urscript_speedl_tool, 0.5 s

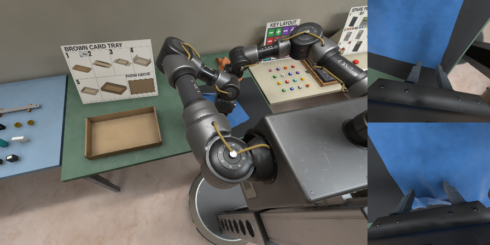R 260 793 602, 0 100 0, -92 0 -38, 73. L 190 782 409, 0 100 0, 46 0 -89, 36. Base. Camera 1606, 4 88 48, 100 -4 0

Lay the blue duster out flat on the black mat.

speedl(in_tool([0.000, 0.002, 0.011, 0.00, 0.00, 0.00]), a=5) # right
rq_move(93) # right
speedl(in_tool([-0.001, 0.014, 0.047, 0.00, 0.00, 0.00]), a=5) # left
rq_move(171) # left
set_base([0.000, 0.000, 0.000])
